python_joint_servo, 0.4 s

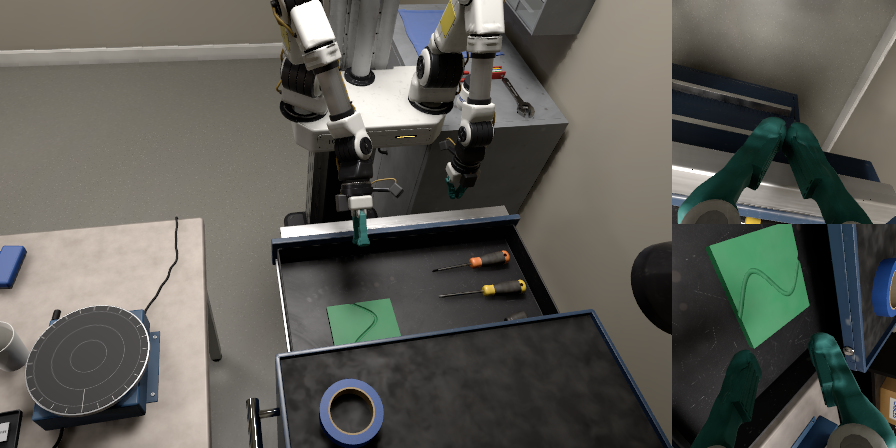R joints 34 19 47 131 53 -22 36, 506 -122 220, 74 0 -67, 67 0 74, 33. L joints -4 10 -4 142 2 24 -2, 333 181 134, 7 0 -100, -1 100 0, 0. Torso joints 678. Camera 1100 -360 1050, -60 18 -78, 19 98 8
right.servo_j([0.596, 0.329, 0.824, 2.285, 0.927, -0.386, 0.634])
right.gripper.move(0.033)
left.servo_j([-0.068, 0.173, -0.077, 2.482, 0.027, 0.416, -0.027])
left.gripper.move(0.000)
torso.move(0.678)

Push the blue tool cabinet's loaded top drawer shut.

right.servo_j([0.593, 0.325, 0.824, 2.285, 0.934, -0.385, 0.631])
left.servo_j([-0.065, 0.189, -0.076, 2.468, 0.030, 0.413, -0.031])
